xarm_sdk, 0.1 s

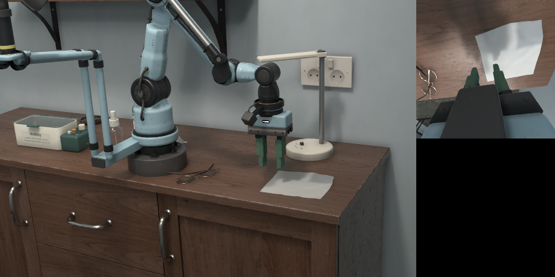R 326 11 872, 2 0 -100, 100 5 2, 35. Camera 857 -1199 1376, -48 82 -31, 87 48 -6
arm.set_servo_cartesian([325.6, 11.1, 871.9, 178.9, 0.0, 92.8])
arm.set_gripper_position(312)

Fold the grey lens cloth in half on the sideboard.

arm.set_servo_cartesian([328.3, 11.4, 850.4, 178.9, 0.0, 94.4])
